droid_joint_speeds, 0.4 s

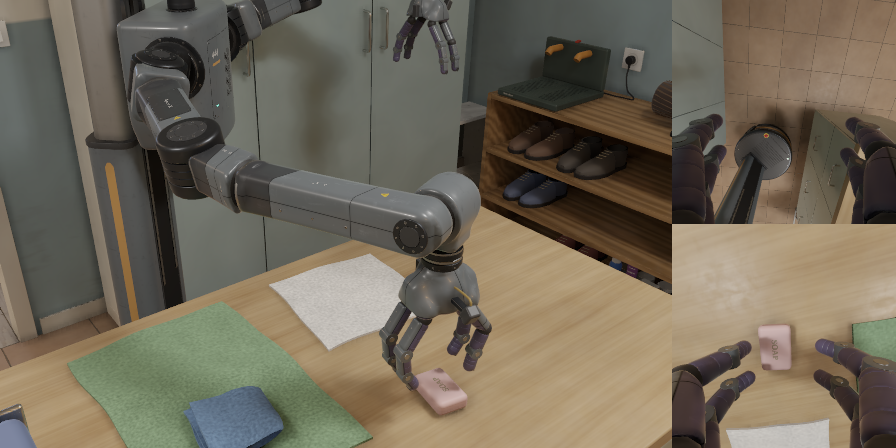R joints 76 64 -67 41 -102 92 -57, 645 -682 73, 0 0 -100, -84 -54 0, 80, tips 22 -50 176, 22 49 176, -22 49 176, -22 -49 176. L joints 107 70 -91 88 -84 106 -22, 586 391 258, 0 0 -100, 76 -65 0, 151, tips 22 88 176, 22 -88 176, -22 -88 176, -22 88 176. Torso joints 602. Camera 628 -1549 759, -13 88 -46, 99 15 -1

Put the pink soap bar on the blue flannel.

[-0.02, -0.09, 0.00, -0.13, 0.01, -0.05, -0.04, 0.47, 0.000, 0.000, 0.000, 0.000, 0.000, 0.000, 0.000, 0.000, 0.000, 0.000, 0.000, 0.000, 0.00, 0.00, 0.00, 0.00, 0.00, 0.00, 0.00, 0.00, 0.000, 0.000, 0.000, 0.000, 0.000, 0.000, 0.000, 0.000, 0.000, 0.000, 0.000, 0.000, 0.000]
